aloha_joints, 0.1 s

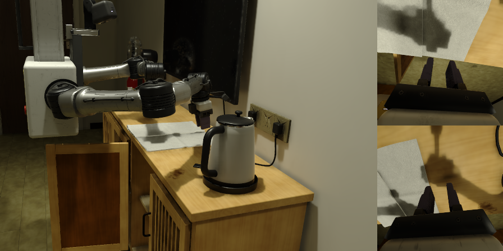R joints 105 52 -99 102 91 -84 50, 554 -280 894, 19 0 -98, 0 -100 0, 29. L joints 98 -2 -84 96 99 -95 99, 390 -133 910, 0 0 -100, 0 -100 0, 30. Torso joints 136. Base. Camera -22 -1497 1285, 37 88 -28, 93 -37 5
[1.713, -0.030, -1.463, 1.683, 1.721, -1.659, 1.726, 0.32, 1.826, 0.905, -1.723, 1.789, 1.588, -1.463, 0.878, 0.31, 0.136, 0.000, 0.000, 0.000]

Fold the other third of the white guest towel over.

[1.685, -0.152, -1.498, 1.613, 1.684, -1.620, 1.771, 0.32, 1.784, 0.826, -1.743, 1.705, 1.519, -1.379, 0.884, 0.31, 0.138, 0.000, 0.000, 0.000]
